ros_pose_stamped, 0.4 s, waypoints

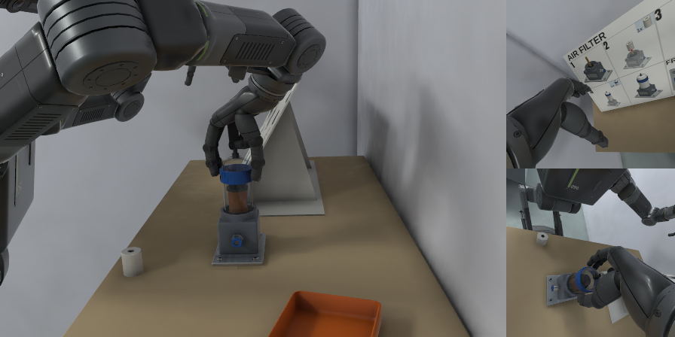R 458 -174 139, 0 -1 -100, -64 77 -1, 62, tips 15 8 124, 24 85 126, 6 85 126, -10 40 66, -21 39 59. L 504 320 238, 0 0 -100, -100 0 0, 96, tips 15 12 123, 21 -106 124, 4 -106 125, -13 -107 122, -28 -104 102. Base. Camera 309 -964 357, 21 94 -26, 97 -23 -4
right_pose: {position: {x: 0.4580, y: -0.1740, z: 0.1395}, orientation: {x: 0.339, y: -0.941, z: 0.005, w: 0.001}}
right_gripper: {position: 0.0615}
right_thumb: {thumb_x: 0.0154, thumb_y: 0.0083, thumb_z: 0.1244}
right_index: {index_x: 0.0237, index_y: 0.0847, index_z: 0.1257}
right_middle: {middle_x: 0.0063, middle_y: 0.0849, middle_z: 0.1257}
right_ring: {ring_x: -0.0101, ring_y: 0.0401, ring_z: 0.0662}
right_little: {little_x: -0.0211, little_y: 0.0393, little_z: 0.0595}
left_pose: {position: {x: 0.5037, y: 0.3197, z: 0.2382}, orientation: {x: 0.707, y: -0.707, z: 0.000, w: 0.001}}
left_gripper: {position: 0.0960}
left_thumb: {thumb_x: 0.0150, thumb_y: 0.0120, thumb_z: 0.1231}
left_index: {index_x: 0.0211, index_y: -0.1057, index_z: 0.1242}
left_middle: {middle_x: 0.0040, middle_y: -0.1062, middle_z: 0.1253}
left_ring: {ring_x: -0.0126, ring_y: -0.1069, ring_z: 0.1215}
left_little: {little_x: -0.0282, little_y: -0.1044, little_z: 0.1022}
base: {forward: 0.0000, left: 0.0000, turn_left: 0.000}

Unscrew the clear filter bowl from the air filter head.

right_pose: {position: {x: 0.4570, y: -0.1734, z: 0.1402}, orientation: {x: 0.147, y: -0.989, z: -0.001, w: 0.000}}
right_gripper: {position: 0.0316}
right_thumb: {thumb_x: 0.0155, thumb_y: 0.0179, thumb_z: 0.1245}
right_index: {index_x: 0.0237, index_y: 0.0784, index_z: 0.1257}
right_middle: {middle_x: 0.0063, middle_y: 0.0769, middle_z: 0.1248}
right_ring: {ring_x: -0.0101, ring_y: 0.0400, ring_z: 0.0661}
right_little: {little_x: -0.0216, little_y: 0.0393, little_z: 0.0595}
left_pose: {position: {x: 0.5034, y: 0.3197, z: 0.2381}, orientation: {x: 0.707, y: -0.707, z: 0.000, w: 0.002}}
base: {forward: -0.0001, left: -0.0001, turn_left: 0.000}
